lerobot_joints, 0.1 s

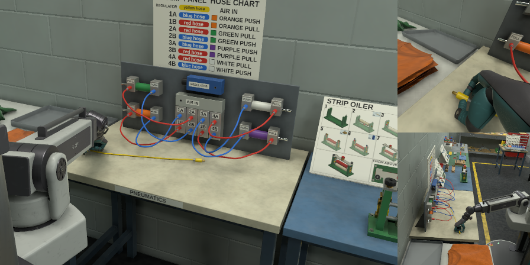R joints -26 81 37 22 -46 4, 571 348 -6, -19 36 -91, 94 34 -6, 0, tips 19 36 103, 19 58 102, 7 34 80, -8 30 72, -16 31 63. Torso joints 574. Base. Camera -498 -797 719, 80 47 -38, 52 -85 4
{"j1.pos": -25.8, "j2.pos": 81.4, "j3.pos": 37.0, "j4.pos": 22.0, "j5.pos": -45.9, "j6.pos": 4.2, "grip.pos": 0, "thumb_x.pos": 18.7, "thumb_y.pos": 35.9, "thumb_z.pos": 103.0, "index_x.pos": 19.4, "index_y.pos": 58.3, "index_z.pos": 102.1, "middle_x.pos": 6.7, "middle_y.pos": 33.6, "middle_z.pos": 79.6, "ring_x.pos": -8.1, "ring_y.pos": 29.7, "ring_z.pos": 72.4, "little_x.pos": -16.5, "little_y.pos": 31.1, "little_z.pos": 63.3, "t1.pos": 574.4, "forward.pos": 0.0, "left.pos": 0.0, "turn_left.pos": 0.0}

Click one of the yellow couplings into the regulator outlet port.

{"j1.pos": -25.9, "j2.pos": 81.1, "j3.pos": 37.4, "j4.pos": 22.1, "j5.pos": -45.6, "j6.pos": 4.0, "grip.pos": 0, "thumb_x.pos": 21.5, "thumb_y.pos": 61.7, "thumb_z.pos": 84.5, "index_x.pos": 24.3, "index_y.pos": 35.8, "index_z.pos": 83.0, "middle_x.pos": 6.7, "middle_y.pos": 32.6, "middle_z.pos": 75.6, "ring_x.pos": -8.1, "ring_y.pos": 28.7, "ring_z.pos": 68.4, "little_x.pos": -15.5, "little_y.pos": 30.1, "little_z.pos": 59.3, "t1.pos": 574.0, "forward.pos": 0.3, "left.pos": -0.1, "turn_left.pos": 0.0}
